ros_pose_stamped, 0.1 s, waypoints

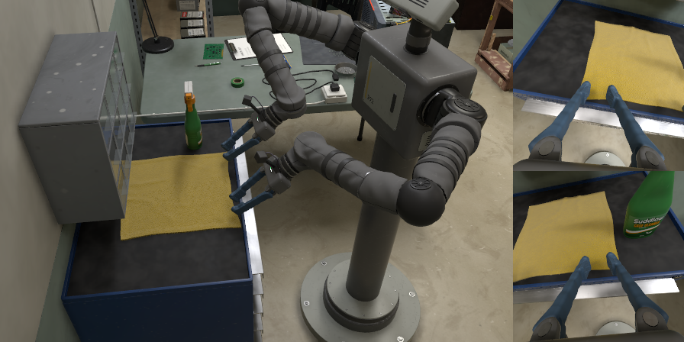R 551 -121 157, 75 -18 -63, -23 -97 0, 34. L 606 101 161, 75 -18 -64, -24 -97 0, 34. Camera 913 977 1116, -28 -69 -67, -92 39 0
right_pose: {position: {x: 0.5514, y: -0.1209, z: 0.1574}, orientation: {x: 0.898, y: -0.106, z: 0.424, w: 0.050}}
right_gripper: {position: 0.0339}
left_pose: {position: {x: 0.6060, y: 0.1013, z: 0.1606}, orientation: {x: 0.900, y: -0.108, z: 0.420, w: 0.050}}
left_gripper: {position: 0.0337}

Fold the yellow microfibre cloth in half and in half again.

right_pose: {position: {x: 0.5604, y: -0.1268, z: 0.1331}, orientation: {x: 0.882, y: -0.108, z: 0.455, w: 0.054}}
left_pose: {position: {x: 0.6155, y: 0.0942, z: 0.1340}, orientation: {x: 0.899, y: -0.108, z: 0.421, w: 0.050}}
